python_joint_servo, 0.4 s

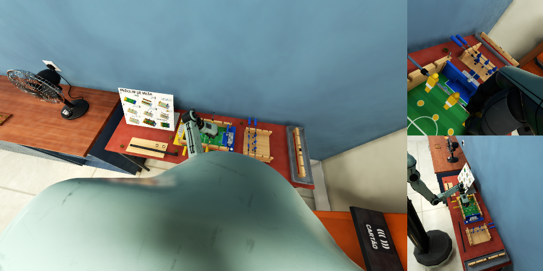R joints -32 12 87 -38 -105 96, 537 136 137, 1 0 -100, 32 -95 1, 5, tips 20 43 148, 30 67 150, 8 67 149, -13 52 68. Torso joints 844. Base. Head 20 62. Camera 91 23 984, 44 16 -88, 34 -94 0
arm.servo_j([-0.557, 0.216, 1.514, -0.658, -1.829, 1.668])
arm.gripper.move(0.005)
arm.move_thumb(0.020, 0.043, 0.148)
arm.move_index(0.030, 0.067, 0.150)
arm.move_middle(0.008, 0.067, 0.149)
arm.move_ring(-0.013, 0.052, 0.068)
torso.move(0.844)
base.move(0.000, 0.000, 0.000)
head.move(0.350, 1.083)

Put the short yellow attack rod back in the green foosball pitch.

arm.servo_j([-0.557, 0.212, 1.399, -0.641, -1.729, 1.746])
arm.gripper.move(0.000)
arm.move_thumb(0.019, 0.060, 0.142)
arm.move_index(0.029, 0.058, 0.147)
arm.move_middle(0.007, 0.058, 0.145)
